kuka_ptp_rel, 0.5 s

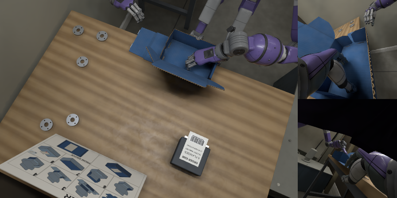R joints 26 50 7 64 139 -101 -103, 361 -354 800, 15 77 -61, 18 59 79, 30, tips 15 24 124, 21 69 126, 4 70 125, -13 70 122. L joints 73 35 -55 118 53 -71 10, 448 6 822, -4 -4 -100, -56 83 -1, 80, tips 15 1 125, 21 -94 125, 4 -94 125, -13 -94 122. Torso joints 368. Base. Camera 963 47 1792, -25 -15 -96, -49 87 -1

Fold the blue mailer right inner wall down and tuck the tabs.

R: GRIP(30.0)
L: PTP_REL {A1 -0.32, A2 -0.13, A3 -0.15, A4 -0.46, A5 -0.30, A6 0.44, A7 -0.32}
L: GRIP(80.1)
